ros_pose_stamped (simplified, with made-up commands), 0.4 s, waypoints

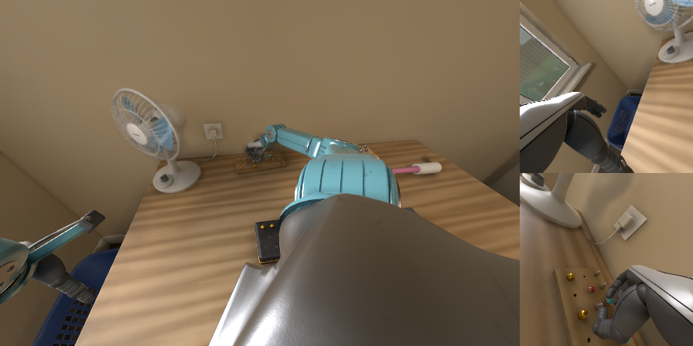R 411 -707 30, 5 -2 -100, 93 -37 6, 10, tips 18 29 107, 17 65 108, 6 43 74. L 471 -43 225, 0 0 -100, -100 0 0, 96, tips 15 12 123, 21 -106 124, 4 -106 125. Base. Head -68 42. Camera 123 -77 562, 28 -69 -67, -93 -38 0
right_pose: {position: {x: 0.4109, y: -0.7069, z: 0.0302}, orientation: {x: 0.827, y: 0.561, z: 0.017, w: 0.023}}
right_gripper: {position: 0.0102}
right_thumb: {thumb_x: 0.0175, thumb_y: 0.0291, thumb_z: 0.1065}
right_index: {index_x: 0.0174, index_y: 0.0653, index_z: 0.1080}
right_middle: {middle_x: 0.0064, middle_y: 0.0434, middle_z: 0.0742}
left_pose: {position: {x: 0.4706, y: -0.0426, z: 0.2254}, orientation: {x: 0.708, y: -0.707, z: -0.001, w: 0.001}}
left_gripper: {position: 0.0960}
left_thumb: {thumb_x: 0.0152, thumb_y: 0.0120, thumb_z: 0.1231}
left_index: {index_x: 0.0212, index_y: -0.1056, index_z: 0.1242}
left_middle: {middle_x: 0.0041, middle_y: -0.1062, middle_z: 0.1253}
base: {forward: 0.0000, left: 0.0000, turn_left: 0.000}
head: {pan: -1.182, tilt: 0.730}

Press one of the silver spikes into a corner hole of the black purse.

right_pose: {position: {x: 0.4121, y: -0.7062, z: 0.0106}, orientation: {x: 0.827, y: 0.562, z: 0.017, w: 0.024}}
right_gripper: {position: 0.0107}
right_thumb: {thumb_x: 0.0172, thumb_y: 0.0291, thumb_z: 0.1065}
right_index: {index_x: 0.0173, index_y: 0.0651, index_z: 0.1079}
right_middle: {middle_x: 0.0063, middle_y: 0.0437, middle_z: 0.0735}
left_pose: {position: {x: 0.4707, y: -0.0426, z: 0.2253}, orientation: {x: 0.707, y: -0.707, z: -0.002, w: 0.001}}
base: {forward: 0.0000, left: 0.0003, turn_left: 0.000}
head: {pan: -1.180, tilt: 0.731}
